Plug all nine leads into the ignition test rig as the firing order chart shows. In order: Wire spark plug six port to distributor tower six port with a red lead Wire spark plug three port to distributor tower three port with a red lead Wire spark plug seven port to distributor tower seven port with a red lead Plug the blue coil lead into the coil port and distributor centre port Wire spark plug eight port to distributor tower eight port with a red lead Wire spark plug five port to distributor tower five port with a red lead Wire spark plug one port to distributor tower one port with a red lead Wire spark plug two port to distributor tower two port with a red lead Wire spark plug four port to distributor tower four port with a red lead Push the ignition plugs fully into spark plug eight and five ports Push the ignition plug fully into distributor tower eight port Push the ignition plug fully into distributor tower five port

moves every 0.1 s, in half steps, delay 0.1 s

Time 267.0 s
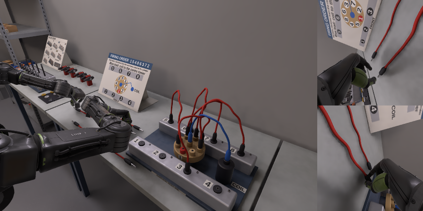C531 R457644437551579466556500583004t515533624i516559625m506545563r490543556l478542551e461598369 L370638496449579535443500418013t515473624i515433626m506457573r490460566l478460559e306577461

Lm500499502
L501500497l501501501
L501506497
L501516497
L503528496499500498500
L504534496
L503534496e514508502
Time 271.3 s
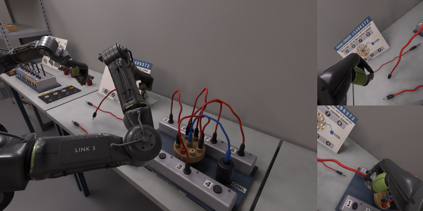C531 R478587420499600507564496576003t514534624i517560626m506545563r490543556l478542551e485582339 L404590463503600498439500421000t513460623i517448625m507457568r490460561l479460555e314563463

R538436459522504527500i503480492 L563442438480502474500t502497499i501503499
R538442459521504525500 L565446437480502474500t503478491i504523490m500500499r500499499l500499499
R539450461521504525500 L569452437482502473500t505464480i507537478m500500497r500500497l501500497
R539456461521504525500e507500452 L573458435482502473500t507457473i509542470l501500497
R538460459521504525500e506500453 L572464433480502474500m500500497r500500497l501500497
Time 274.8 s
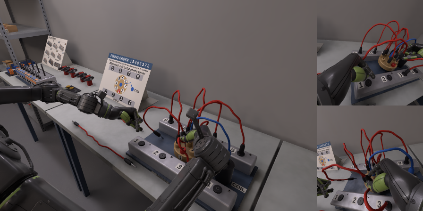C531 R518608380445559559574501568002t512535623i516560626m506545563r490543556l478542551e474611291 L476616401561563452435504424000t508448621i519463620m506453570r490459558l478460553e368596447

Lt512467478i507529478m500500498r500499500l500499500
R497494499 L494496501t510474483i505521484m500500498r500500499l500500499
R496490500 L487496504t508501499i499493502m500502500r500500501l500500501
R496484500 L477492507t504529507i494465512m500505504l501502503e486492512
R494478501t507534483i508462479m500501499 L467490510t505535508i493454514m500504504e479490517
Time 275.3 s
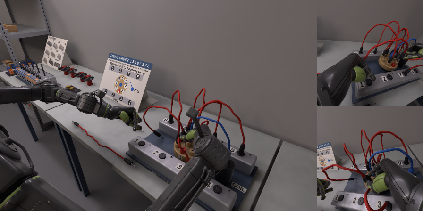C531 R518607380445559559574502568002t512535623i516560626m506545563r490543556l478542551e474610290 L475616401561563452436504424000t508443617i521473612m506453570r490459561l478460555e367596448

R494474501t506527488i506469485m500501498r500501498l500501499 L461486512t506534507r500500502l501501503
R493474499t505520493i504476491 L458486514i497473506m500500502r500500502l500500502
R492472497m501500500r500501499 L457484512t503508501r500500502
R492470497m500500501r500500501 L457488512r500500502l500500501
R492468497 L461488512
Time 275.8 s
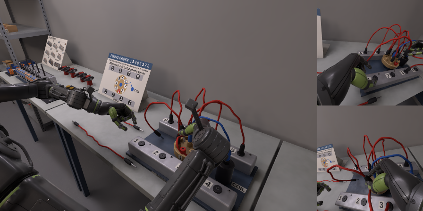C531 R517601380445559559574502568004t513533624i516559626m507546561r490544555l478543550e475608290 L464612405561563452436504424021t515478625i515428626m506456574r490459564l479461559e359594453

R491466500 L465488511r500501501
R491460500 L474490506r500501501e479488512
R492450497 L482494504
R492446497
R490446498
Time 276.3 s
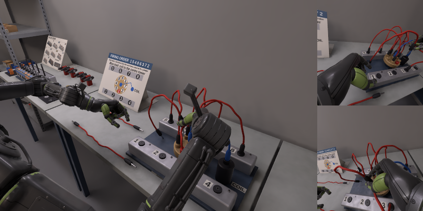C531 R516589379445559559574502568004t513533624i516558626m506546562r490543556l478543550e478602291 L458611407561563452436504424022t515478625i515428626m506456575r490460566l479461559e351592456

R490444498
R490442498
R489442496
R491446495
R489450496 L496498500
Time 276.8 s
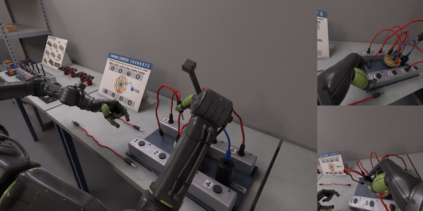C531 R514574379445559559574502568004t513533624i516558626m506546562r490543556l478543550e482595292 L458611407561563452435504424022t515478625i515428626m506456575r490460566l479461559e352592457

R487452497
R486456498
R485458501
R485460501
R486460498
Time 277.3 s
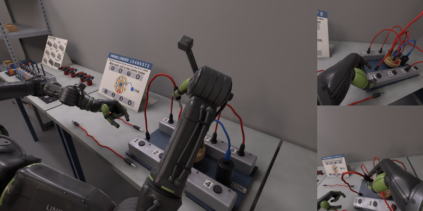C531 R511564379445559559574502568004t513533624i516558626m506546562r490543556l478543550e484591294 L458611407561563452435504424022t515478625i515428626m506456575r490460566l479461559e351592457

R486460498
R486462498
R488468499
R491478500
R493488499
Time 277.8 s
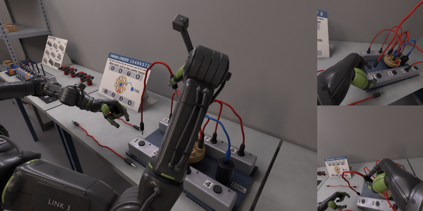C531 R509554378445559559574502567004t513533624i516558626m506546562r490543556l478543550e486585297 L458611407561563452435504424022t515478625i515428626m506456575r490460566l479461559e351592457

hold
hold
R497496499
hold
hold
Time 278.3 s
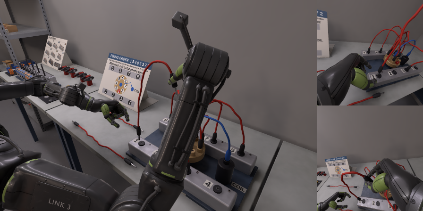C531 R509554378445559559574502568004t513533624i516558626m506546562r490543556l478543550e486585297 L458611407561563452435504424022t515478625i515428626m506456575r490460566l479461559e351592457

hold
hold
hold
R494496501
R492496502
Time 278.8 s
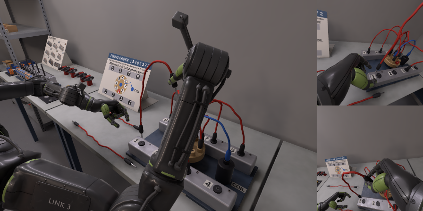C531 R508554378445559559574502568004t513533624i516558626m506546562r490543556l478543550e486585297 L458611407561563452435504424022t515478625i515428626m506456575r490460566l479461559e351592457

hold
hold
hold
hold
hold
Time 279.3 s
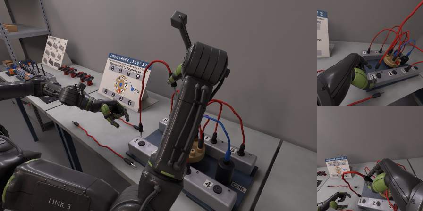C531 R508554378445559559574502568004t513533624i516558626m506546562r490543556l478543550e486585297 L458611407561563452435504424022t515478625i515428626m506456575r490460566l479461559e351592457

hold
hold
hold
hold
L505500502
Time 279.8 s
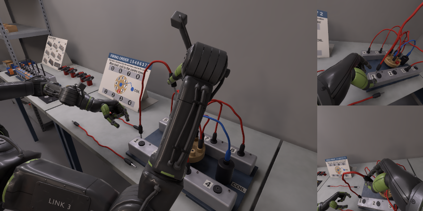C531 R508554378445559559574502568004t513533624i516558626m506546562r490543556l478543550e486585297 L458611407561563452435504424022t515478625i515428626m506456575r490460566l479461559e351592457

L515502504
L529504504498500501500
L538506506t500497499i500503499
L543508506498500501500t500498500i500502500
L540508505
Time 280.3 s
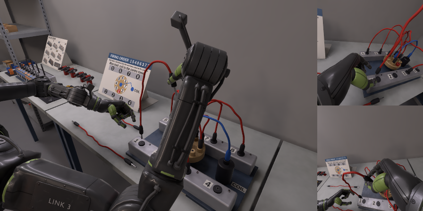C531 R508554378445559559574502568004t513533624i516558626m506546562r490543556l478543550e486585297 L466612408560563451435503424019t515477624i516429625m506456575r490460566l479461559e356593455

L533510499497498499500
L524512495
L517514489500500500500e521502488
L513514487
L510512488
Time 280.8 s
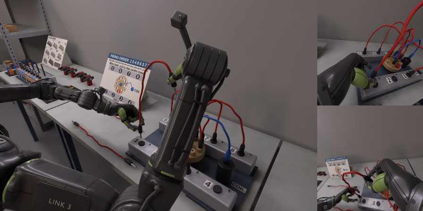C531 R508554378445559559574502568004t513533624i516558626m506546562r490543556l478543550e486585297 L474616407560563451435502424019t515476625i515429626m506456575r490460566l479461559e362594451

L506510490
L504504494
hold
hold
hold
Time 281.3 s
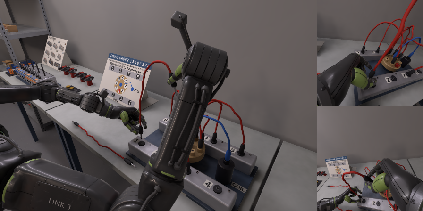C531 R508554378445559559574502568004t513533624i516558626m506546562r490543556l478543550e486585297 L476618405560563451435502424019t515476625i515429626m506456575r490460566l479461559e365596449

hold
hold
hold
L497498499t500494500i500507500
hold
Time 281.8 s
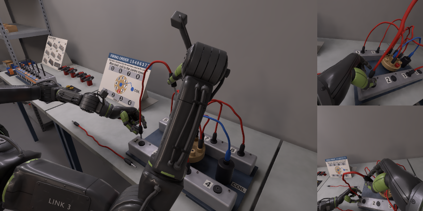C531 R508554378445559559574502568004t513533624i516558626m506546562r490543556l478543550e486585297 L476618405560563451436502424019t515476625i515429626m506456575r490460566l479461559e365596449

Li500507500
Lt500495500i500507500
Lt500495500i500507500
Lt500495500i501507500
Lt500498499i501504499
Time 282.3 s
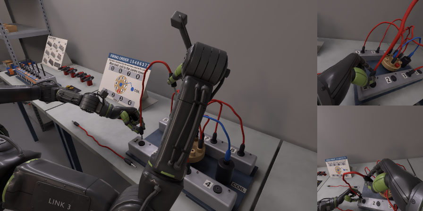C531 R508554378445559559574502568004t513533624i516558626m506546562r490543556l478543550e486585297 L476618405560563451436502424006t515469625i515440626m506456575r490460566l479461559e365596449

Lt501482493i503519492m500500498r500500499l500499499
Lt504466484i507534482m500500497r500500497l501500498
Lt506456475i509541473l501500497
Lm500500497r500500497l501500497
Lt506457476m500500497r500500497
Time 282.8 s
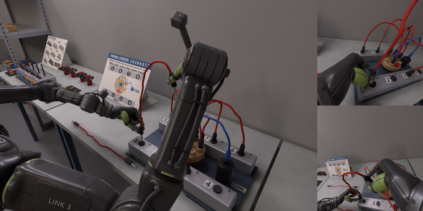C531 R508554378445559559574502568004t513533624i516558626m506546562r490543556l478543550e486585297 L476618405560563451436502424002t515466624i516442625m506456572r490460563l479461557e365596449

Li510541473m500500497r500500497l500500498
Lt505461479i509540475m500500497r500500497l500500498
Lt504468485i507533482m500500497r500500497l500500498
Lt503475490i505526488m500500497l500499498
Lt502480493i504521491m500500497r500499497l500499498
Lm500500497l500499498
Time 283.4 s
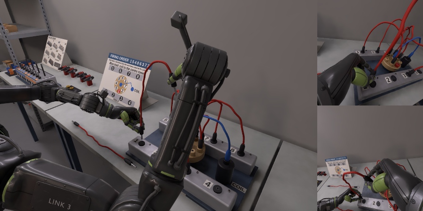C531 R508554378445559559574502568004t513533624i516558626m506546562r490543556l478543550e486585297 L476618405560563451436502424003t515467624i516442626m506456567r490460559l479460553e365596449

Lm500500497
Lm500500497r499499499l500499499
hold
hold
L499496498t503478492r500498499l500499500
R497496499 L499494498
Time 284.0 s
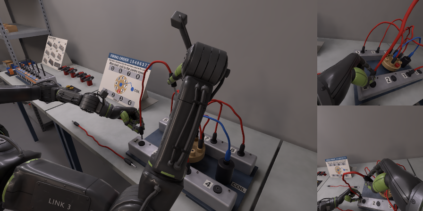C531 R508554378445559559574502568004t513533624i516558626m506546562r490543556l478543550e486585297 L476618405560563451436502424004t515467624i516442626m506455562r490458556l478459551e365596449

R496494497 L496490497498500501500
R496492496 L496490496
R496494493 L496492493
R496498488 L496494488
R496500487 L497496486
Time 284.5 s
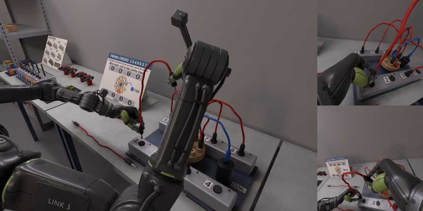C531 R508553377445559559574502568004t513533624i516558626m506546562r490543556l478543550e486585297 L476617404560563450436501424003t515467624i516442626m506455562r490457556l478458551e366595449

R496502487 L497498486
R496500488 L496498488
R497498490 L496498491
hold
L497498499
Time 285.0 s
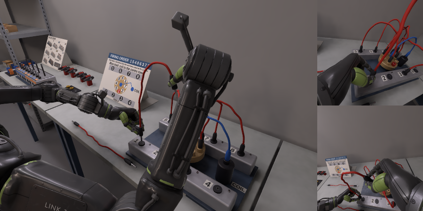C531 R508554374445559559574502567004t513533624i516558626m506546562r490543556l478543550e485585294 L476617401560563450436501424003t515467624i516442626m506455562r490457556l478458551e367596448

hold
hold
hold
hold
hold
R496498500 L496498500
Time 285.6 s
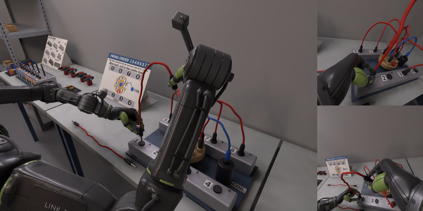C531 R508554374445559559574502568004t513533624i516558626m506546562r490543556l478543550e485585294 L476617401560563450436501424003t515467624i516442626m506455562r490457556l478458551e367596447

R496502500 L496500500
R496504500 L496502500
R496506500 L496504500
R496512500 L496506502
R496516500 L496508502
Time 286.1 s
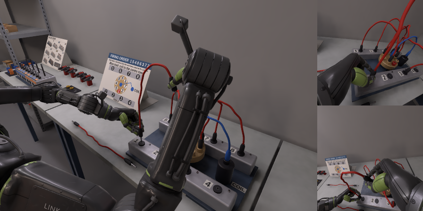C531 R508556374445559559574502568004t513533624i516558626m506546562r490543556l478543550e484587293 L476618401560563450436501424003t515467624i516442626m506455562r490457556l478458551e366597447

R497518499 L496510500
R497516499 L497510499
R496516500 L497508499
R496516500 L497506499
R496510500 L496504500e503498501
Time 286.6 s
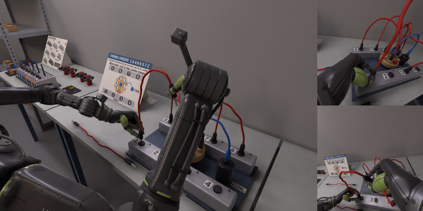C531 R508562374445559559574502568004t513533624i516558626m506546562r490543556l478543550e483590291 L476621401560563450436501424003t515467624i516442626m506455562r490457556l478458551e366599447

R496504500 L496502500
hold
hold
hold
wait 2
L500502500
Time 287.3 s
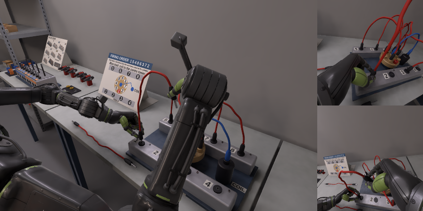C531 R508562374445559559574502568004t513533624i516558626m506546562r490543556l478543550e483590290 L475622401560563450436501424003t515467624i516442626m506455562r490457556l478458551e366598447

L500506500
R497498499 L501514497t503476491i504523490
L501520497501500502500t504471488i505527487
L499526498t504467485i506531484
L497532499t504464482i507534481
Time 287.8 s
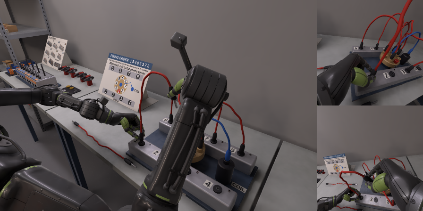C531 R508562374445559559574502568004t513533624i516558626m506546562r490543556l478543550e483590290 L476624401560563450435501424003t517467624i516443626m506455562r490457556l478458551e366600446

L499536498t503461479i508538476
L501534497t503458476i509541473
hold
L503518496
L503510496
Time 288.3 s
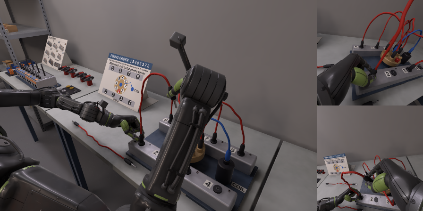C531 R507562374445559559574501568004t513533624i516558626m506546562r490543556l478543550e483591290 L476626401560562450435502424002t519466624i516443625m506455562r490457556l478458551e365602446

L501502497e506490499
L501496497
L501492497
L501492497
hold
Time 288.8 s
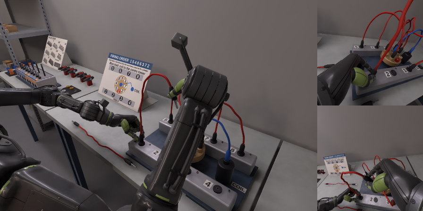C531 R508563374445559559574502568004t513533624i516558626m506546562r490543556l478543550e483590290 L476626401559564450436500424002t517466624i516443625m506455562r490457556l478458551e366600446

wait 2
Lt504467485i507532482
Lt501488497i502512496
Lt500501500i500499500
L501494497t500502500i500496500
Lt500504499i499495500
Lt500508499i499489499m500501505r500502504l501502502
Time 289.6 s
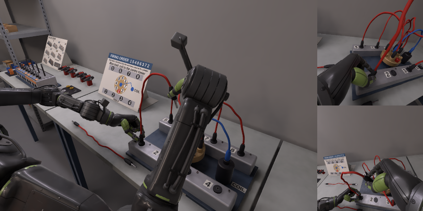C531 R508563374445559559574502568004t513533624i516558626m506546562r490543556l478543550e483590290 L476625401559564450436500424007t516470624i516440625m506455562r490457556l478458551e366600446

Lt499508500i499491500m500501504r500501503l500501503
Lt499504500i500494500m500501508r500502507l501502506
Lm500500504r500501504l500501504
Lt500498500
Lm500500502r500500502l500500502
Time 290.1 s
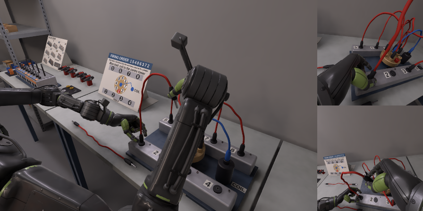C531 R508563374445559559574502568004t513533624i516558626m506546562r490543556l478543550e483590290 L476625401559563450436500424017t516476624i515431625m506457570r490460563l478461557e366600446

Lm500500502r500500502
Lm500500502r500500502
Lm500500502r500500502l501500501
Lm500500502r500500502
Lm500500502l500500501
Lm500499502
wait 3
L499496498
L500496496501500502500
L502496495t500496500i500504500
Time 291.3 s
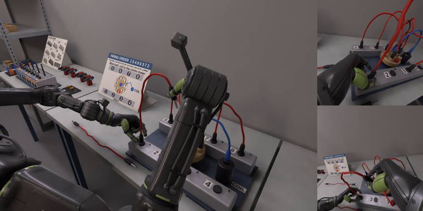C531 R508563374445559559574502568004t513533624i516558626m506546562r490543556l478543550e483590290 L476625401559563450436500424017t516475624i515431625m506456574r490460566l478461559e367600446

hold
L498498496i500504500
Lt499497500i500504500
Lt499497500i500504500
Lt499497500i500505500
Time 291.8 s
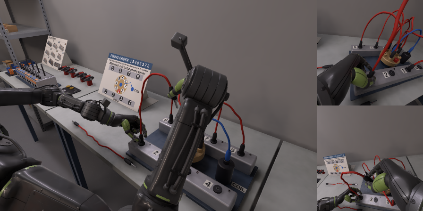C531 R508563374445559559574502568004t513533624i516558626m506546562r490543556l478543550e483590290 L477625400559564451436500424010t515471624i516436625m506456574r490460566l478461559e368600445

Lt500497500i500505500
Lt500496500i500505500
Lt500501500i500505500
Lt502485495i503515494m500500498r500500499l501500499
Lt504469486i506530484m500500497r500500497l501500498
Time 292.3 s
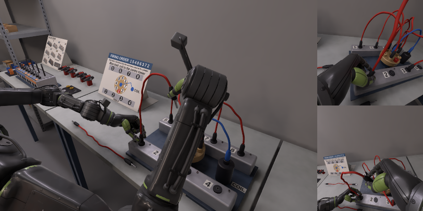C531 R508563374445559559574502568004t513533624i516558626m506546562r490543556l478543550e483590290 L477625400559564451436500424006t515469625i515440626m506456574r490460566l478461559e368600445

Lt506457476i509539474m500500497l501500497
L497496499500500500500m500500497r500500497
L496496502m500500497r500500497l500500498
Lt506463481i508536478m500500497r500500497l500500498
Lt504470486i506530484m500500497r500500497l500499498
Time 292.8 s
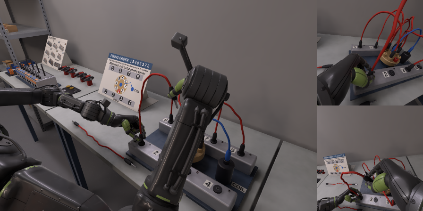C531 R508563374445559559574502568004t513533624i516558626m506546562r490543556l478543550e483590290 L477625399558564450435500424001t515465623i516443625m507456569r490460561l479460555e368600445

L496498502501500502500t504471487i506528485m500500497r500500497l501499498
L496502502t505467484i507532482m500500497l500499498
L496510502t506463481i508536478m500500497r500499497l500499498
L495518503501500502500t506460478i509539475m500500497l500500498
L495524503m500500497l500499498
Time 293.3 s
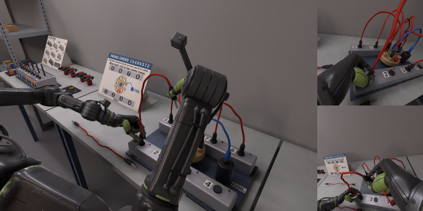C531 R508562374445559559574502568004t513533624i516558626m506546562r490543556l478543550e483590290 L477626399558565451435500424001t516465623i516443625m507456565r490459557l479459552e368600445

L495530503m500499498r499499499
L495528503
L495522503
L495518503r500498499
L495510503
